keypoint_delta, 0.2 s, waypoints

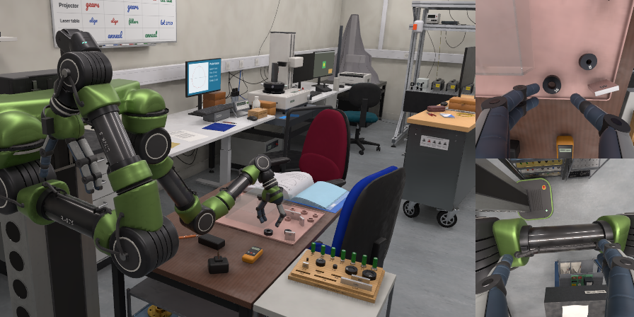R -343 325 883, 0 100 0, 88 0 -48, 126, tips 0 -75 146, 12 74 147, -12 74 147. L 157 780 1679, -3 100 2, 82 3 -58, 47, tips 0 33 146, 12 -31 147, -12 -32 147. Base. Camera 1586, 1 29 96, 100 -3 0

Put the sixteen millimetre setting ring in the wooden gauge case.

R500500499499501500499500500 L497516505495500505501499498t500500500i500500500m500500500 B500500500
